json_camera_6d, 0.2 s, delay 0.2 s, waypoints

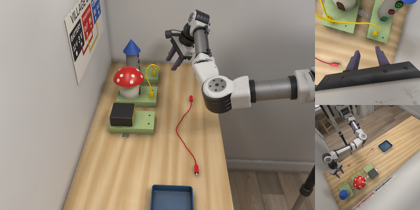R 60 -177 1250, -42 61 67, -37 -79 48, 46. Base. Camera 763, 0 -78 -63
{"arm": {"position": [0.060, -0.177, 1.250], "rotation": [-0.825, 0.047, -0.563, -0.375, -0.791, 0.484], "gripper": 0.046}, "base": [0.000, 0.000, 0.000]}

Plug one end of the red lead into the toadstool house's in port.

{"arm": {"position": [0.072, -0.168, 1.235], "rotation": [-0.804, 0.212, -0.555, -0.487, -0.771, 0.411], "gripper": 0.046}, "base": [0.000, 0.001, 0.000]}
